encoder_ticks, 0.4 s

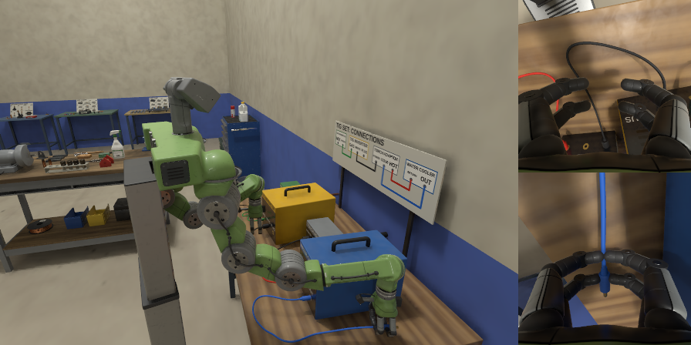R joints 26 17 36 45 139 121 52, 545 -420 31, 1 0 -100, 48 88 0, 0, tips 18 -8 132, 18 7 131, -18 13 130, -18 -14 130. L joints 1 -53 84 83 62 -150 -51, 358 200 120, 0 0 -100, 37 93 0, 40, tips 18 28 131, 18 -28 131, -18 -28 131, -18 28 131. Torso joints 744. Base. Camera -110 -922 877, 38 86 -35, 91 -41 -2
2339,2240,2458,2562,3626,3421,2636,0,18,-8,132,18,7,131,-18,13,130,-18,-14,130,2057,1441,3005,2990,2752,344,1471,40,18,28,131,18,-28,131,-18,-28,131,-18,28,131,744,0,0,2048

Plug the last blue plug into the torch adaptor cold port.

2342,2235,2519,2558,3573,3507,2581,0,18,13,114,18,-23,105,-18,-15,108,-18,15,108,2057,1441,3005,2989,2752,344,1472,40,18,28,131,18,-28,131,-18,-28,131,-18,28,131,744,0,0,2048
